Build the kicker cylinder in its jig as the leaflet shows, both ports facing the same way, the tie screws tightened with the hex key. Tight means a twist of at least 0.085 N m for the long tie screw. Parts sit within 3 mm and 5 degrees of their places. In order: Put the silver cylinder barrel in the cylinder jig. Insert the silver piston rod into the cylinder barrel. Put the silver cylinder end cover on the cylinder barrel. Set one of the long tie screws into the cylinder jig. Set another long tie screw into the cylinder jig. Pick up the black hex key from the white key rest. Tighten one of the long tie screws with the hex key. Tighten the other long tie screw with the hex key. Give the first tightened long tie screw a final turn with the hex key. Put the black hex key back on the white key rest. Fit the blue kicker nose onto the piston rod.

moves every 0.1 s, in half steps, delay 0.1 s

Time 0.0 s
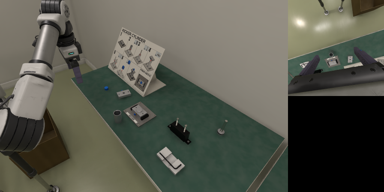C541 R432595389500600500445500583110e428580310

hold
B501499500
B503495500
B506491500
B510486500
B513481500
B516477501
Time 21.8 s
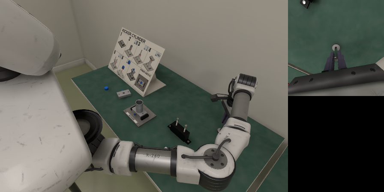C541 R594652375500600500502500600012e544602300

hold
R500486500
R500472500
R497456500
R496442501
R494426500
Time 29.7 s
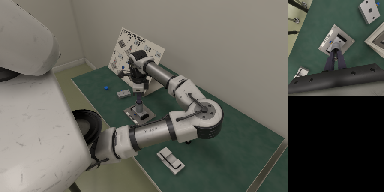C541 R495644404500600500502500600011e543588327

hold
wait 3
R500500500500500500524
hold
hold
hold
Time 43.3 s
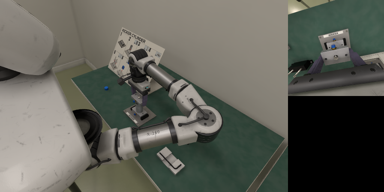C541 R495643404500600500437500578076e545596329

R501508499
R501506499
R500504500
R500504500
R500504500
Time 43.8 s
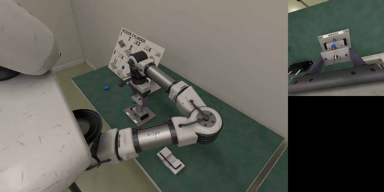C541 R495645404500600501437500578076e545597329

R500504500
R500504500
R500504500
R500504500
R500504500
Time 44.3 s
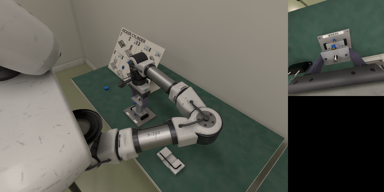C541 R495646404500600500437500578076e545598329

R500506500
R500508500
R500510500
R500500500
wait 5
R500500500500500500514
R500500500500500500507
hold
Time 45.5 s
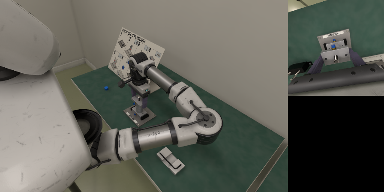C541 R495646404500600500437500578076e545598329

hold
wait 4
R500500500500500500513
hold
hold
hold
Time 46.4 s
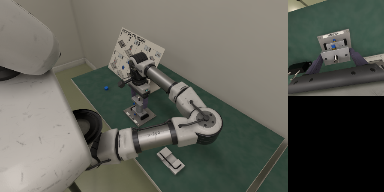C541 R495646404500600500437500578083e545598329

hold
hold
hold
hold
R500488500
R500472500
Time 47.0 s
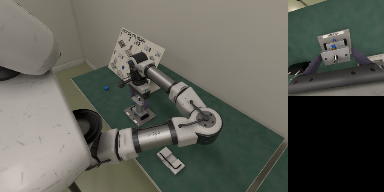C541 R495646404500600500437500578096e545598329

R499456501
R497444503
R501438499500502500500
R509438492500506500494
R519456488499516501500
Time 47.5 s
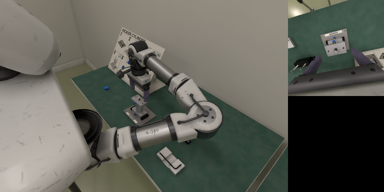C541 R495632404500600501438499579096e544592329

R526480486499528501489
R530494485500534500500
R533500482499534499495
R533502482499534499500
R533502482500534500495
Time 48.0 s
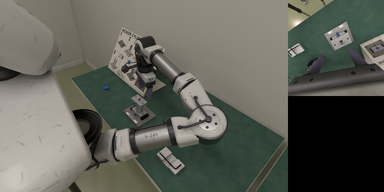C541 R503628399500600500462500592080e543588322

R532500481500534500500
R530500479500534500495
R530502479500534500500
R532504481500534500495
R532502481500532500500
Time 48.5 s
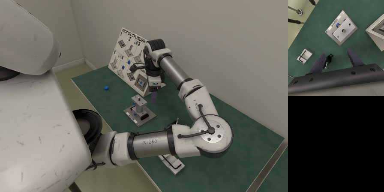C541 R511628394500600500493500600065e542586312

R532502481500532500495
R532502481500534500500
R532502481500534500496
R532502481500534500500
R532502481499534499495
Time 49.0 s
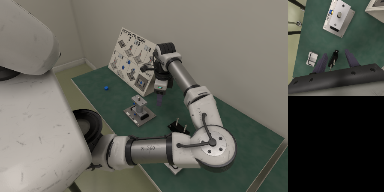C541 R520629389499600500525500597056e541585303

R533502479499534499500
R533502479500532500495
R532502481500534500500
R530502482500534500495
R530502482500534500500
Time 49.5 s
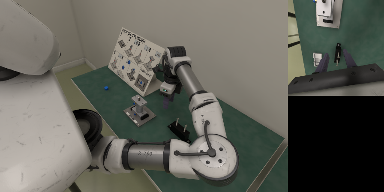C541 R529629383500600500555500584041e538584295

R530502482500534500495
R530504482500532500500
R530510482500530500497
R524526485501520499500
R517538489500508497500
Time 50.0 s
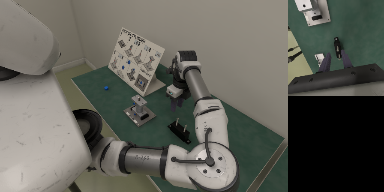C541 R537631379499600500577500564033e536583289

R513538493
R509532495500500500500
R504524496
R501514499
hold
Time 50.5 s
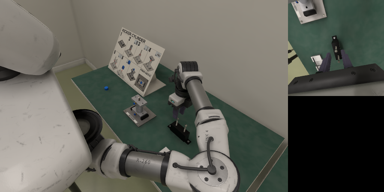C541 R539640377500600500578500563033e537587287

hold
R500500500500500500497
hold
hold
R500502500
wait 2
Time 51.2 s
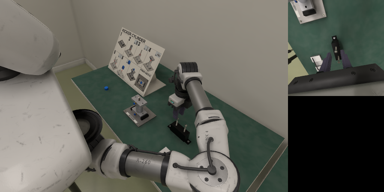C541 R539640377500600500578500563030e537588287

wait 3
R501504499
R501508499500500500495
R501516499
R501520499500500500492
R501520499
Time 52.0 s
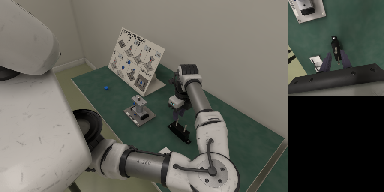C541 R540643377500600500578500563030e537588286

R501518499
R500514500
R500508500
R500504500
hold
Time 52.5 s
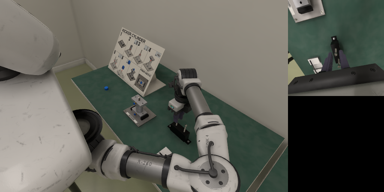C541 R540647377500600500578500563022e537590286

hold
R500500500500500500494
hold
hold
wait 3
R500500500500500500496
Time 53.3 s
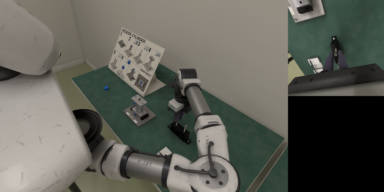C541 R540647377500600500578500563016e537591286

hold
R500500500500500500489
hold
hold
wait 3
R500488500
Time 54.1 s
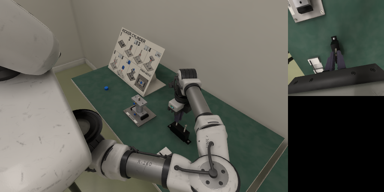C541 R540647377500600500578500563009e537591286

R500476500
R500462500
R500450503
R500436503
R500428503
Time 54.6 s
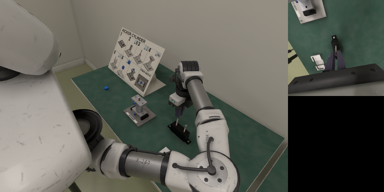C541 R540637377500600500578500563009e536587286

R494430506
R484440510
R470452518
R456464529
R446474536
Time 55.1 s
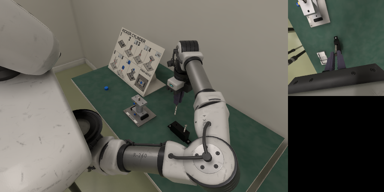C541 R535621380500600500578500563009e534579290

R440480538e515498547
R437482538e515502550
R436484537
R434482538e503484552
R436482540e511502564
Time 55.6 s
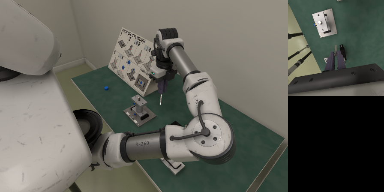C541 R518615390500600500578500563009e536575302

R438482540e509500564
R438484540e499488559
R437486541e501498568
R437492544e501506574
R440498544
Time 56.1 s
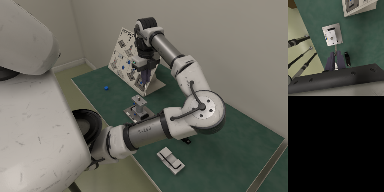C541 R501611401500600500578500563009e537574319

R443504541
R458514529e499510548
R480526517e513536537
R494532508e514534520
R499528501e508520506
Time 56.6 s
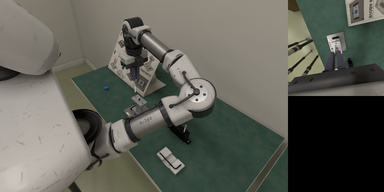C541 R490615409500600500578500563009e537576335

R500518500
R503512500
hold
R500502500
hold
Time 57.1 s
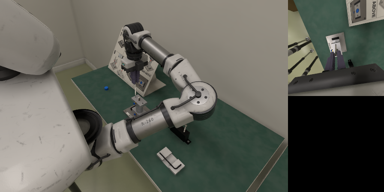C541 R490619410500600500578500563009e538579335

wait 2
R501502499
R501506499
R501510499
R501510501
R501508501
R500506500
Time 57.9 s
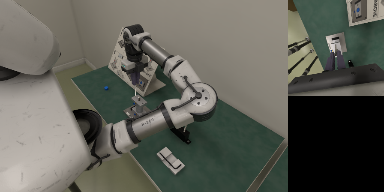C541 R491621409500600500578500563009e539580335

R499506499
R500508500
R501508499
R500506500
R500506500
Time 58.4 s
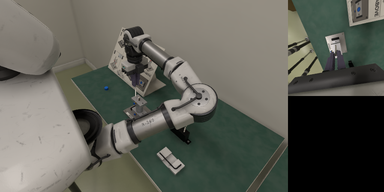C541 R491623409500600500578500563009e539581335

R500508500
R500510500
R500512500
R500512500
R500510500
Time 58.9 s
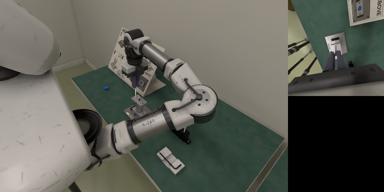C541 R491625409500600500578500563009e540582335

R500510500
R500512500
R500512500
R500510500
R499510499
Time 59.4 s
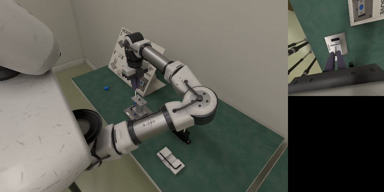C541 R491628409500600500578500563009e540583335

R499510499
R500510500
R500510500
R500512500
R501512501
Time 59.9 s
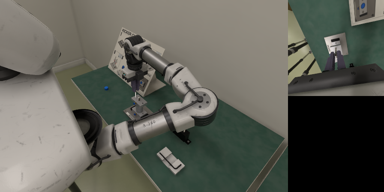C541 R491631409500600500578500563009e541584335

R501510501
R499510501
R499512501
R499512499
R499510499
